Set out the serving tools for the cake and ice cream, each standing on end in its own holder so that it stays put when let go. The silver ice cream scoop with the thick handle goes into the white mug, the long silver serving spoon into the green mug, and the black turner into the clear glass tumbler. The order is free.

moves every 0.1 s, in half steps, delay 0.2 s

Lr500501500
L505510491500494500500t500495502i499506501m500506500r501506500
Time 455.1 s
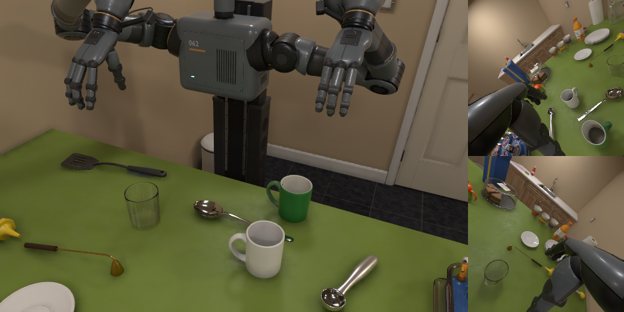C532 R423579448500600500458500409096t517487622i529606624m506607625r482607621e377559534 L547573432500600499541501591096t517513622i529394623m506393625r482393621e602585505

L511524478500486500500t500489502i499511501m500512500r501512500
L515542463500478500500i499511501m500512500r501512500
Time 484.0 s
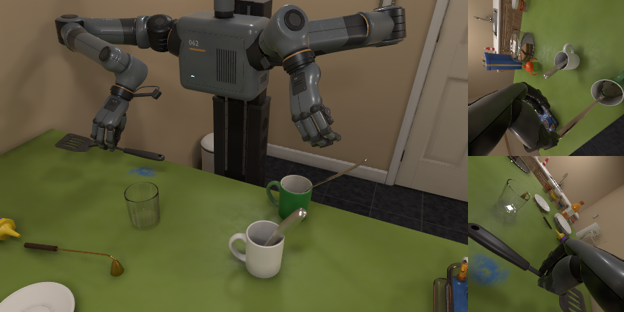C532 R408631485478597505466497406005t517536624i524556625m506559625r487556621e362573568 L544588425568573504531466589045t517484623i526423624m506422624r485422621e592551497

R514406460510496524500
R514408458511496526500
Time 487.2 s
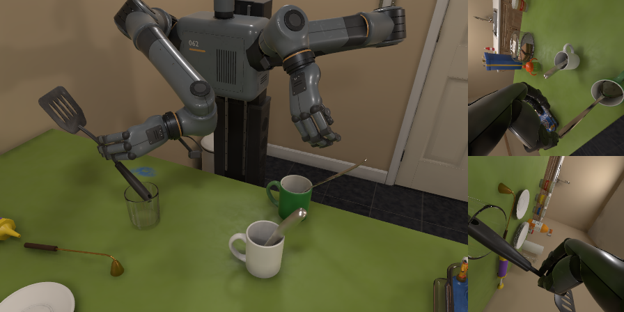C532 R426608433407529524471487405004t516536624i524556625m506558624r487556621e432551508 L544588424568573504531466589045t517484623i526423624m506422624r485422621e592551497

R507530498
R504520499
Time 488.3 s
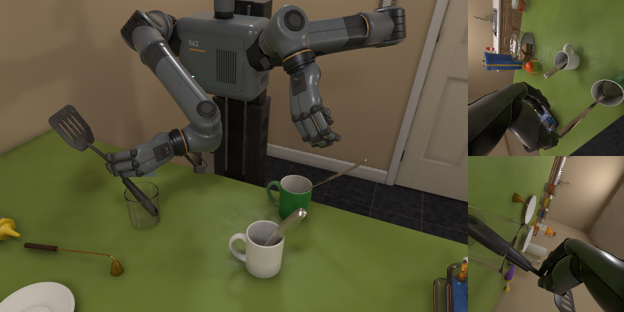C532 R428617433407529524471487405005t516535624i524556625m506558624r487556621e435559506 L544588424568573504531466589045t517484623i526423624m506422624r485422621e592551497

Rt500498500i500502500m500504500r500503500
Rt500495500i501507500m500507500r499507500
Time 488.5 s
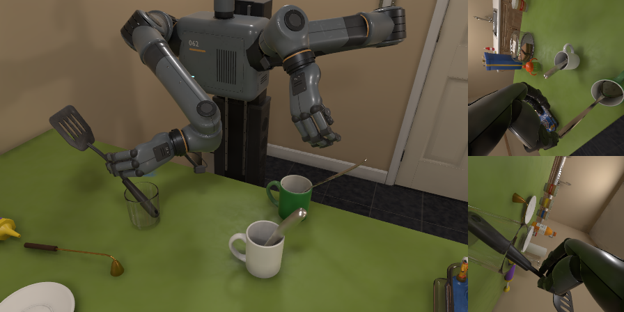C532 R428617433407529524471487405007t516534624i524557625m506558624r487556621e435559506 L544588424568573504531466589045t517484623i526423624m506422624r485422621e592551497

Rt500494499i501508499m500506500r499507500
Rt501496499m500503500
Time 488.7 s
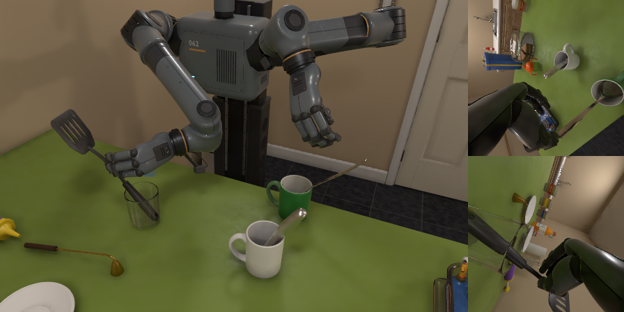C532 R428617433407529524471487405010t516533624i524558625m506560624r486558621e435559506 L544588424568573504531466589045t517484623i526423624m506422624r485422621e592551497

Ri500503500
hold
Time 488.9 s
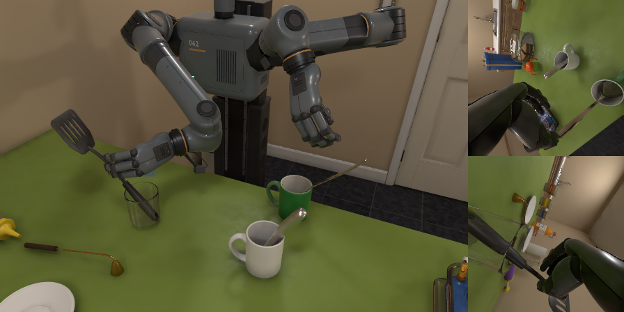C532 R428617433407529524471487405018t516530624i525564624m506565624r486564621e435559506 L544588424568573504531466589045t517484623i526423624m506422624r485422621e592551497

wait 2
Re494506498
Re487514496
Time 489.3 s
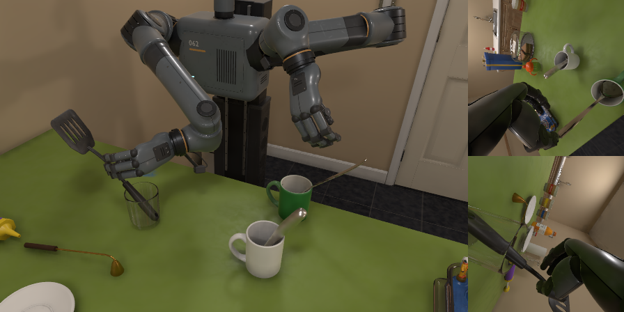C532 R428617433407529524471487405020t517529623i525566625m506565624r486565621e435559506 L544588424568573504531466589045t517484623i526423624m506422624r485422621e592551497

Re482516497
R507496498t500494500i501505500m500506500r499506500
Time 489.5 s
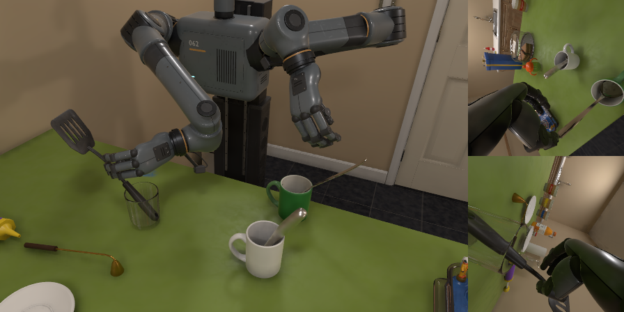C532 R428617433407529524471487405020t517529623i525565625m506565624r486565621e435559506 L544588424568573504531466589045t517484623i526423624m506422624r485422621e592551497

R523488494t500488500i501511500m500512500r499511500
R540478491t500484500i501515500m500515500r499512501
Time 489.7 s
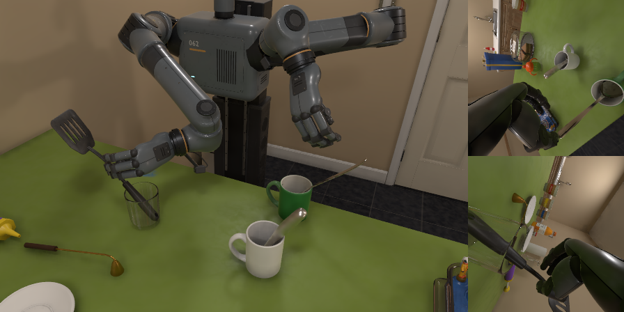C532 R428617433407529524471487405020t517529623i525565625m506565624r486565621e433561505 L544588424568573504531466589045t517484623i526423624m506422624r485422621e592551497

R552470488499500498500t500485500i501514500m500514500r499513501
R554458487498500493500m500509500r499510500
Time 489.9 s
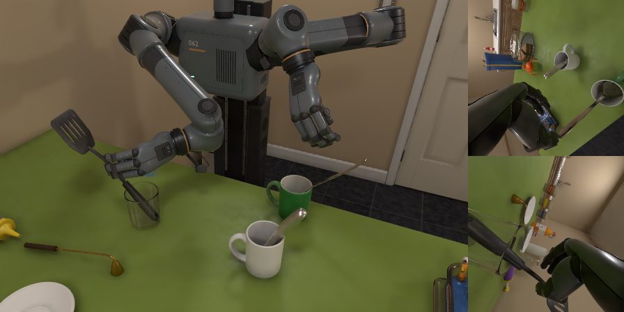C532 R430616432407529524471487405031t517523623i526571625m506571624r485570621e434561505 L544588424568573504531466589045t517484623i526423624m506422624r485422621e592551497

R550444486497500489500e524490503
R543434488494500484500e512484503
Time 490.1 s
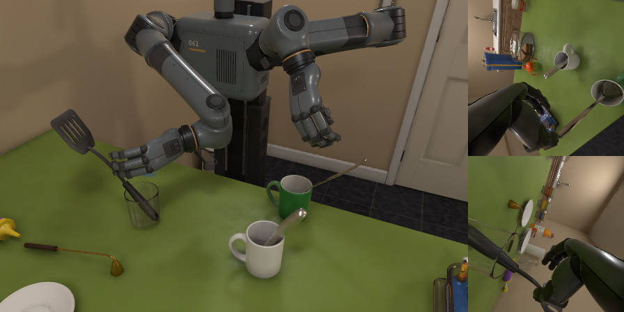C532 R436613431408530524471487405051t517513623i527580625m506580624r485578622e439561505 L544588424568573504531466589045t517484623i526423624m506422624r485422621e592551497

R536430492495500482500i500501500r500501500e505476506
R529438494494500484500e503478505
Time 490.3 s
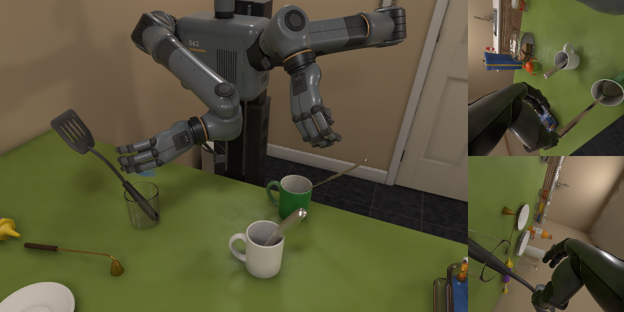C532 R442607429409534524470487405059t517509623i527584625m506584624r484584621e442560506 L545588424568573504531466589045t517484623i526423624m506422624r485422621e592551497

R520456496495500488500e501488502
R511474497498500493500
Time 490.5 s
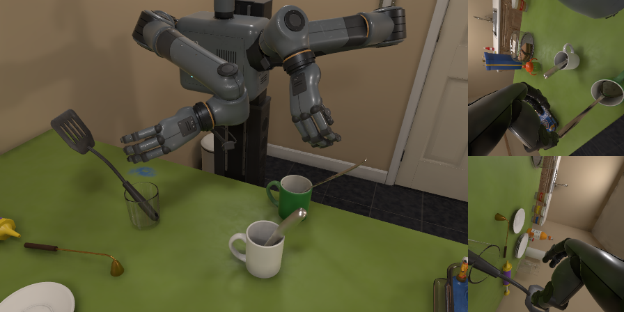C532 R446600428412541523469487406060t517508623i527584625m506585624r484585621e442558506 L544588424568573504531466589045t517484623i526423624m506422624r485422621e592551497

hold
R500498500
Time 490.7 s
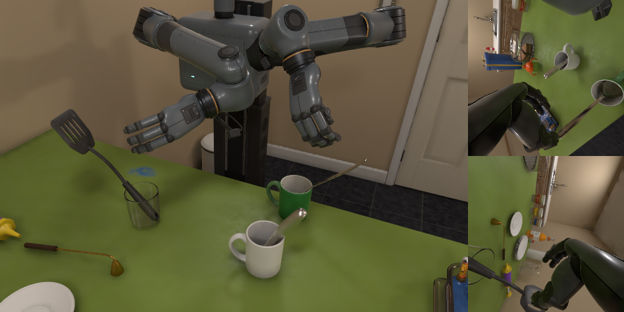C532 R448595428414545522469487406060t517508623i527585625m506585624r484585621e443556507 L544588425568573504531466589045t517484623i526423624m506422624r485422621e592551497

hold
hold
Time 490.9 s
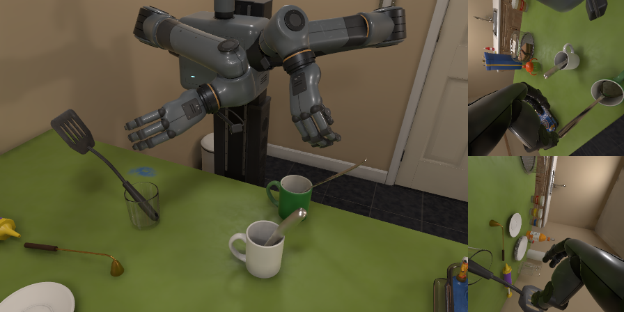C532 R449593427414547522469487406060t517508623i527585625m506585624r484585621e443556507 L544588424568573504531466589045t517484623i526423624m506422624r485422621e592551497

R500500500
hold
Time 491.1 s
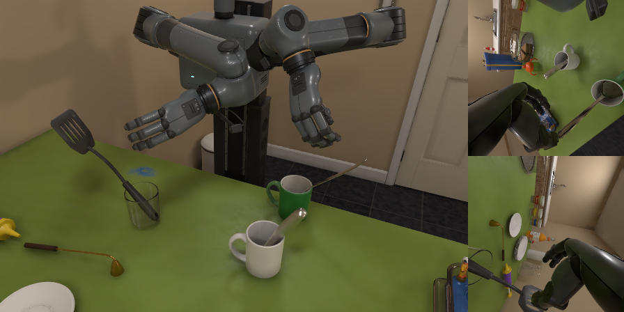C532 R449593427414546522469487406060t517508623i527585625m506585624r484585621e443556507 L544588424568573504531466589045t517484623i526423624m506422624r485422621e592551497

hold
hold
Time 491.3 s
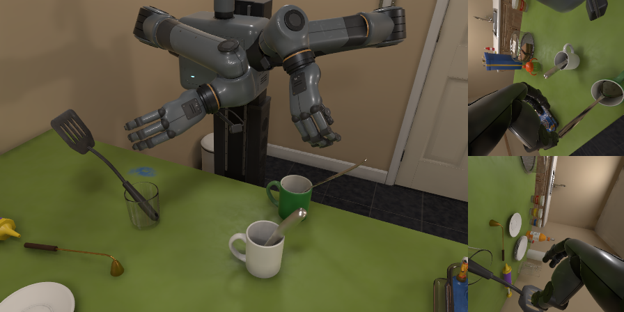C532 R449593427414546522469487406060t517508623i527585625m506585624r484585621e443556507 L544588424568573504531466589045t517484623i526423624m506422624r485422621e592551497

hold
hold
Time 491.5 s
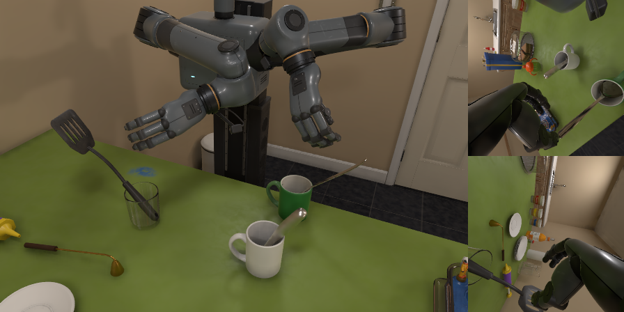C532 R449593427414546522469487406060t517508623i527585625m506585624r484585621e443556507 L544588424568573504531466589045t517484623i526423624m506422624r485422621e592551497

hold
hold
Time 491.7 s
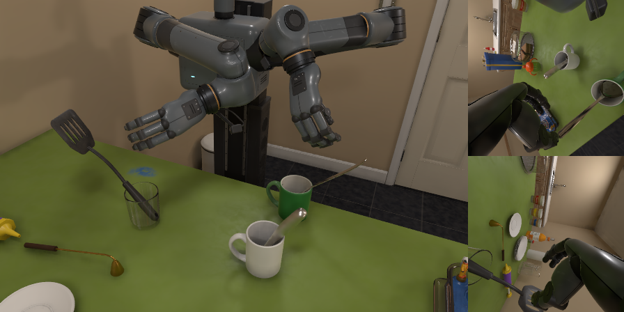C532 R449594427414546522469487406060t517508623i527585625m506585624r484585621e443556507 L544588424568573504531466589045t517484623i526423624m506422624r485422621e592551497

done
